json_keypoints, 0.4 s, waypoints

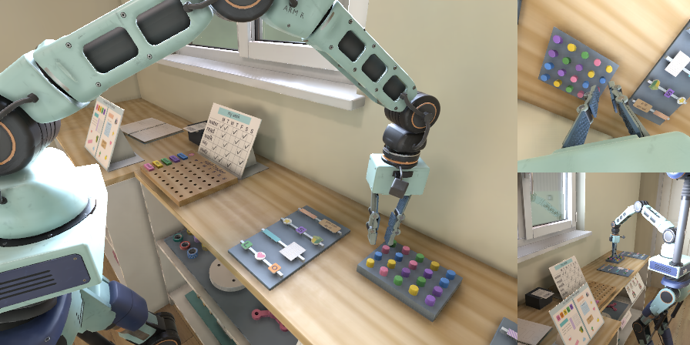R 640 -110 845, 0 1 -100, -88 47 1, 24. Base. Camera 204 -481 1281, 33 82 -48, 92 -38 -2
{"arm": {"points": [639.9, -111.1, 964.7, 659.0, -120.2, 844.6, 620.4, -99.8, 844.8]}, "base": [0.0, 0.0, 0.000]}

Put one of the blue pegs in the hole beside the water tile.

{"arm": {"points": [636.6, -116.4, 923.3, 657.2, -126.3, 803.5, 618.5, -106.0, 803.1]}, "base": [-0.1, 0.1, 0.000]}
